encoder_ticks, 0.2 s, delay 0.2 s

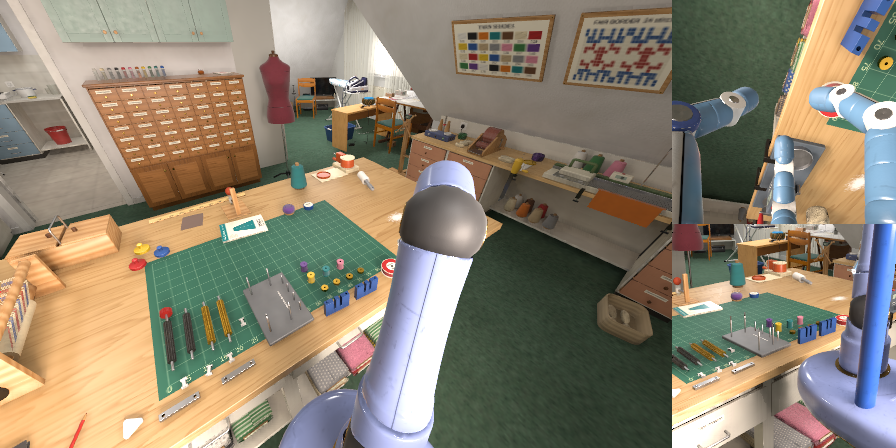R joints 54 21 1 90 -1 69 -43, 341 -380 239, 0 -1 -100, 98 -18 0, 47, tips 0 -31 147, 27 15 146, -27 16 147. Torso joints 591. Camera 14 105 750, 68 -42 -60, -52 -85 0
2666,2289,2061,3068,2042,2831,1559,47,0,-31,147,27,15,146,-27,16,147,591

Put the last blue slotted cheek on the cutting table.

done
